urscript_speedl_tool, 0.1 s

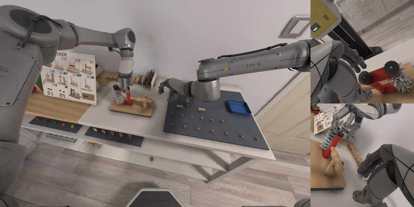R 53 394 440, -28 91 31, -62 -42 66, 40, tips 14 23 134, 26 79 135, 7 79 136, -11 43 71. L -155 369 484, 0 100 0, -2 0 100, 48, tips 13 -19 134, 26 -83 135, 6 -83 135, -11 -43 71. Base. Head 0 46. Camera 528, 0 72 70, 100 0 0

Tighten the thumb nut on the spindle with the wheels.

speedl(in_tool([0.000, 0.000, 0.000, 0.00, 0.00, 0.00]), a=5) # right
rq_move(157) # right
set_thumb([0.000, 0.000, 0.000]) # right
set_index([0.000, 0.000, 0.000]) # right
set_middle([0.000, 0.000, 0.000]) # right
set_ring([0.000, 0.000, 0.000]) # right
speedl(in_tool([0.002, -0.008, 0.000, 0.00, 0.00, 0.00]), a=5) # left
rq_move(137) # left
set_thumb([0.000, 0.000, 0.000]) # left
set_index([0.000, 0.000, 0.000]) # left
set_middle([0.000, 0.000, 0.000]) # left
set_ring([0.000, 0.000, 0.000]) # left
set_base([0.000, 0.000, 0.00])
set_head([0.00, 0.00])
